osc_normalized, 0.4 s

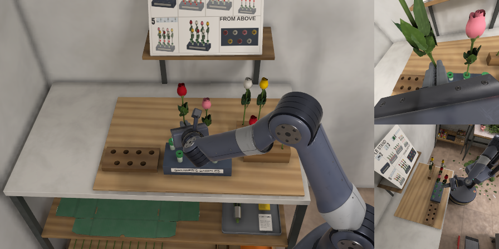R 657 66 1058, 80 -42 -42, -46 -89 0, 4. Base. Camera -80 624 2014, 55 -42 -72, -65 -76 -5

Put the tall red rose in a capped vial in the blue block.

[0.398, 0.028, -0.039, 0.004, 0.028, -0.041, 1.00, 0.000, 0.000, 0.000]
